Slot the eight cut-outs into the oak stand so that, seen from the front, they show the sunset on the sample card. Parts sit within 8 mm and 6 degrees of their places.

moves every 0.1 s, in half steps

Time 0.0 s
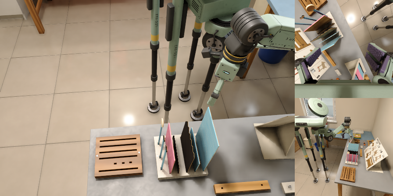C554 R553665374486599496543510590120e640641404

hold
B497499500
B487496500
B475492500
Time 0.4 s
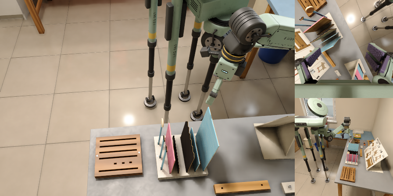C554 R552665376486599496543510590120e638641405

B462488500
B451485500
B445483500
B441482500
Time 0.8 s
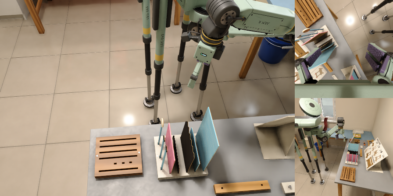C554 R538665394486599496543510590120e627641421

B438481500
B437481500
B443482500
B450485500
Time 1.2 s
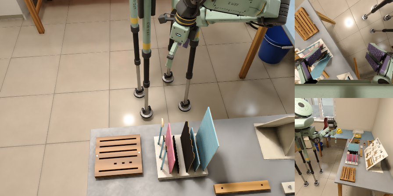C554 R522664415487599495543510590120e610641442

B459487500
B468490500
B481494500
hold
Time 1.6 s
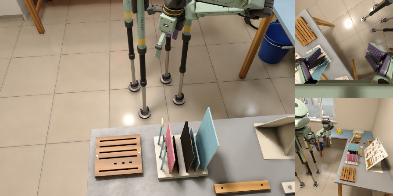C554 R514664425487599495543510590120e601641454

hold
hold
hold
hold
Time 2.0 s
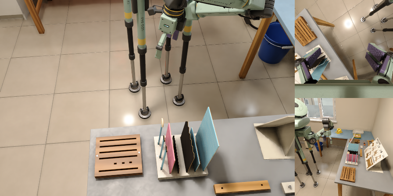C554 R515665424487599496543510590120e601641454

hold
R500502494502492504460
R496502486505482507460
R496504480506474508460
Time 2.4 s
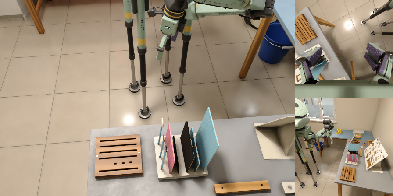C554 R514665423484599497535509593113e602641454

R496506476506470510460
R496506476505466513460
R494504476504466516460
R496504474504464516460
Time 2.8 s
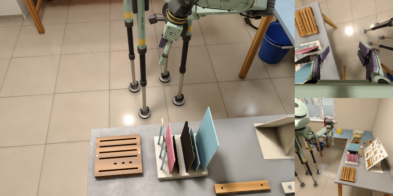C554 R513666417475597496511507599078e603642456

R496504474504464516460
R496504474502466514460
R496506474500464515460
R496506476500464515500
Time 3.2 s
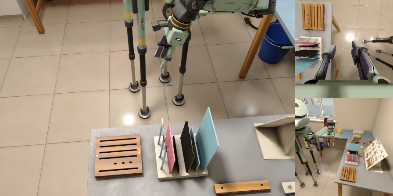C554 R512667412467594490484505599041e605643459

R496504476498464516500
R496504476497466514500
R496504474497466514500
R496504474495464515500
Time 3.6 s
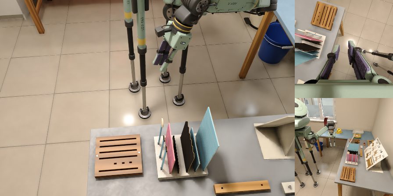C554 R512668406461590479459504591024e608643464

R496504474495464515500
R496506474495466515500
R497504473493466514500
R497504473491464515500e508510510
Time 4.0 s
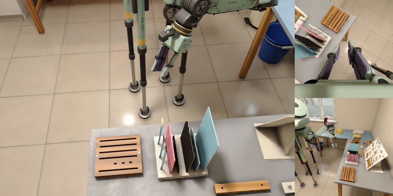C554 R511669401459585467440502580024e609641468

R496504474490464513500e506514500
R495506472490464513500
R496504474491464510500e499492503
R498504475489466511500e497502493
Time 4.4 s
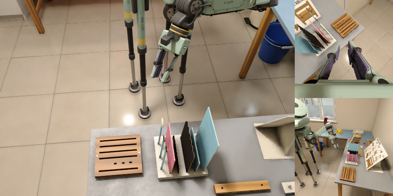C554 R510670396463579452421500561024e610642469

R497506473489466511500e497512482
R497504473489464509500e495508478
R497504473489464509500e487494479
R497504473486464508500e485496474
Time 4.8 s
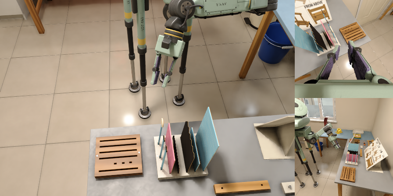C554 R509671389473571435407498536024e608643465

R499504472485464506500e481500465
R498504475487464505500e478510453
R498506475487464505500e472506449
R498506475484464504500e467512440
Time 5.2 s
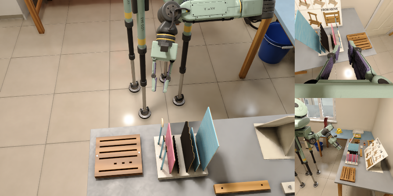C554 R509672384489563424401496511024e603644455

R499506472486466502500e462504444
R499518461488472503500
R502530452492480501500
R502530454496488500500
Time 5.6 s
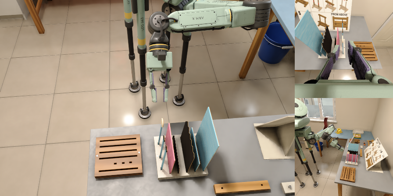C554 R509676375502557418400495494024e596645446

R501522465
R500512480
hold
hold
hold
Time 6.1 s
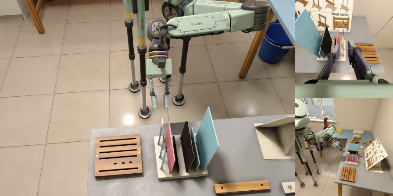C554 R509679372503557418400495493024e595646443

R502506490500500500491
R506514478
R506522467
R505526461
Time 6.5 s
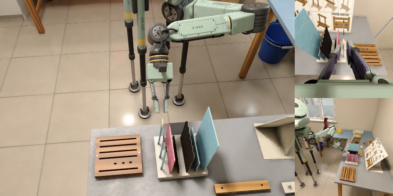C554 R510681368503557418400495493015e595648443

R504526462
R503522466500500500500
R501518476
R499512483
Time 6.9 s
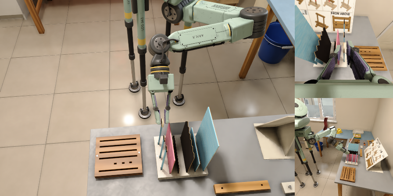C554 R511686361503557418400495492015e594651440

R499506492
hold
hold
R500500500500500500485
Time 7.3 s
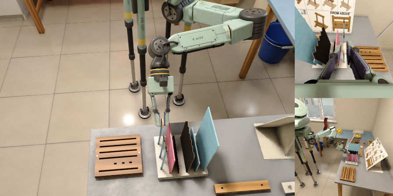C554 R510687359503557418400495492015e594652440

R497500499
hold
hold
hold
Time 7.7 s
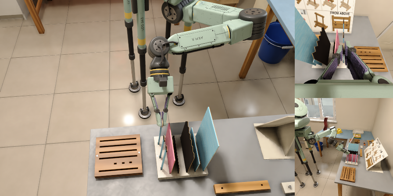C554 R510687359503557418400495492003e593651439

hold
hold
R500488500
R500476500
R503460501
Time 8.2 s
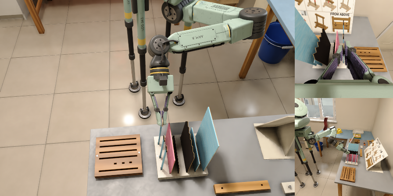C554 R510685359503557418400495493003e593650440

R502450499500502500500
R493454494500514500500
R485462491500528500500
R478474488500536500500
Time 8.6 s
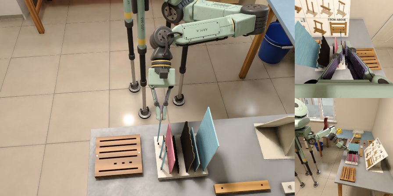C554 R509675358496558418400495502003e595649442

R470482484498540501500
R464490482498540501500
R463496483500540500500
R459498480500542500500
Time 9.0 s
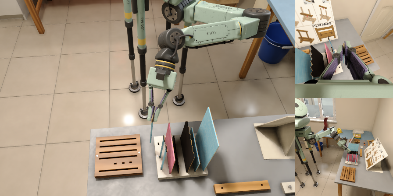C554 R502673355473558423405496530003e598654443

R457500479500542500500
R454504478501540502500
R456506477499540503500
R454508473498542501500
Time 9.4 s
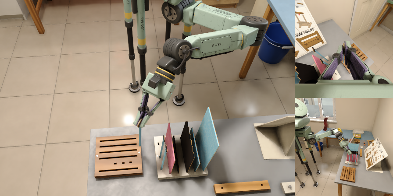C554 R494673351454558433416495553003e596661439

R456508473500540500500
R455508475500538500500
R456510477500540500500
R460510477498540501500
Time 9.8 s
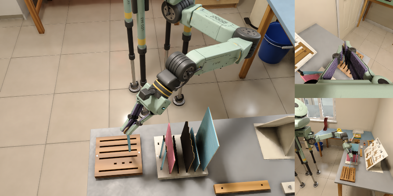C554 R483675345435558451437495578003e589668431

R461510475498540501500
R463510474498540501500
R466510475500540500500
R469512478500538500500
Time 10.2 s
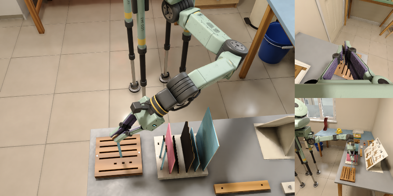C554 R476677340423557473463495593003e576675422

R472512479499538498500
R475512482497538499500
R481512486498534501500
R491512493500520500500
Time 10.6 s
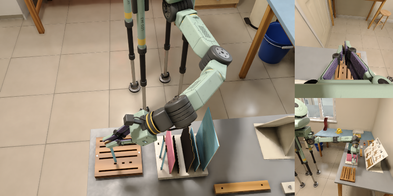C554 R470680336418557494489495599003e560675415

R497512499
R501508502
R501506502
hold
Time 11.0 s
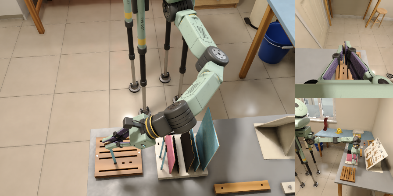C554 R470681336418557497492495600003e558676415

hold
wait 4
R501500497
hold
R500500500
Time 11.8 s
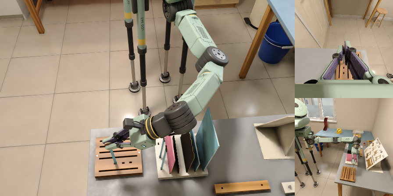C554 R470682336418557497492495600003e558676415

hold
hold
R500502500
R496504502
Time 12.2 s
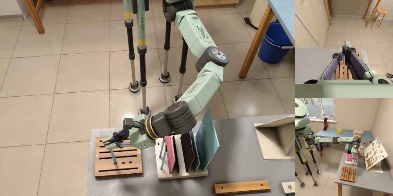C554 R470682336418557497492495600003e558676415

R496508502
R496510500
R500510500
R500510500500502500500
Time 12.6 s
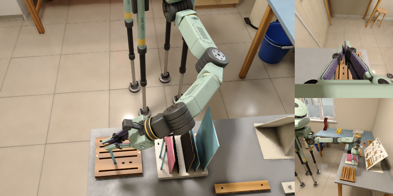C554 R470684336418557497492495600003e558677415

R501512502
R500512500
R500512500
R500510500
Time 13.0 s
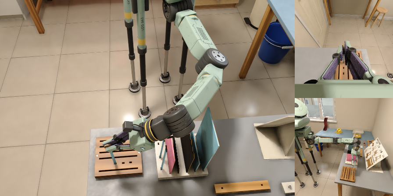C554 R470686336418557497493495600003e559678415

hold
hold
hold
R500500500498500501514
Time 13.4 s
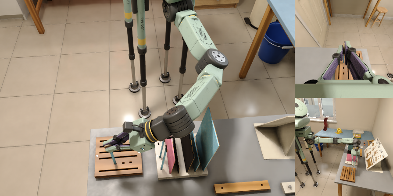C554 R470687336418557497493495600003e559679415

R500500500498500501509
R500500500500500500500
hold
R504496500
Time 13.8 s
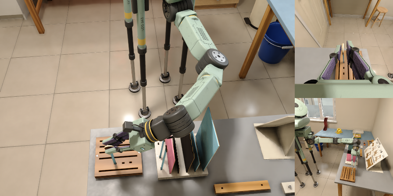C554 R470687336418557497493495600015e559679415

R514490503
R527482502500494500500
R536478503500480500500
R538480504502468499500
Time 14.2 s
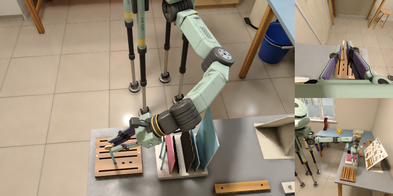C554 R475683337419557489484495599015e565678417

R539484510502464499500
R538486514499462498500
R540488518499460498500
R541486520500460500500
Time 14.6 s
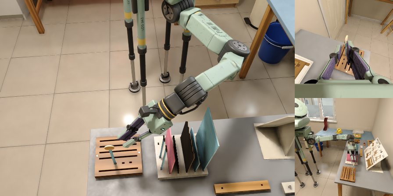C554 R484680340426558467456496590015e581677425

R542488524502460499500
R543492525502460499500
R543492530502460499500
R543496530502462499500
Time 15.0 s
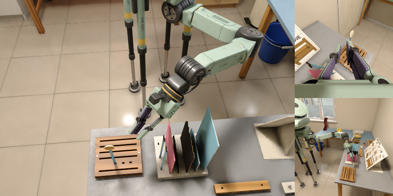C554 R493678345439559447432495574015e593669435

R546498528502460499500
R549500525502460499500e532462541
R548500526502460499500
R542504524502460499500
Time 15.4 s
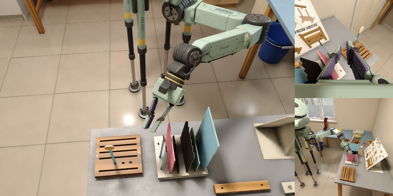C554 R502678351456559432414495551015e600660444

R540506523502460499500
R538508519502458499500
R533510512502458499500
R522514506502460499500
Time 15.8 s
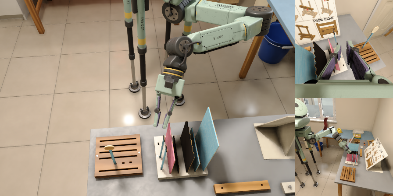C554 R509680354475560424404495528015e601654447

R516520502502460499500
R511524495502462499500
R503528486503462501500
R496530476502468499500
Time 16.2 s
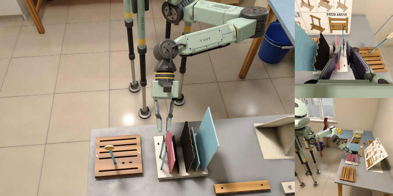C554 R511685353499561421400495497015e595651441

R496534465502482499500
R499532461
R502526469
R501516482
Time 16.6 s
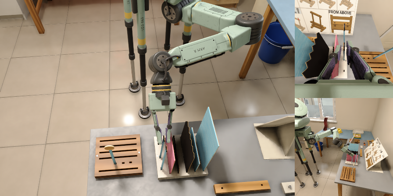C554 R511691346504562421400495492015e590653435

hold
hold
R500500500
hold
R500500500500500500485
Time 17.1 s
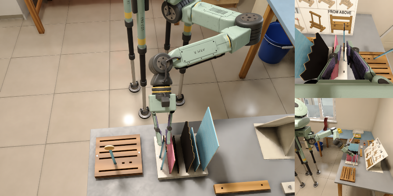C554 R511692345503562421400495492015e590654435

R498500501
R496498500
hold
hold
